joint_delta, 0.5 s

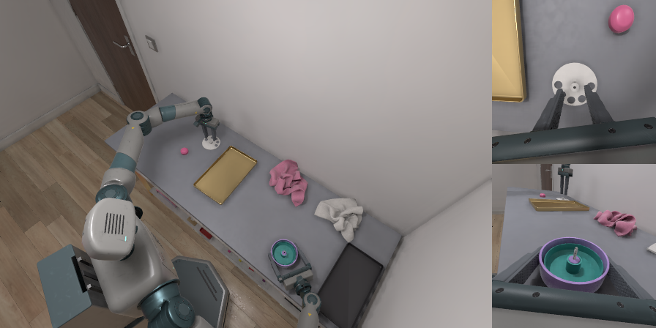R joints 35 62 -60 98 -35 40 -94, 565 -220 27, 25 92 -31, 96 -26 0, 123. L joints 82 61 -89 72 -92 82 -139, 645 561 55, 0 0 -100, -50 87 0, 44. Torso joints 677. Base. Camera 234 -412 1283, 32 46 -83, 81 -58 -1

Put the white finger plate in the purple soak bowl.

R500501501501501500500489 L481496498493497480498493 B500500500
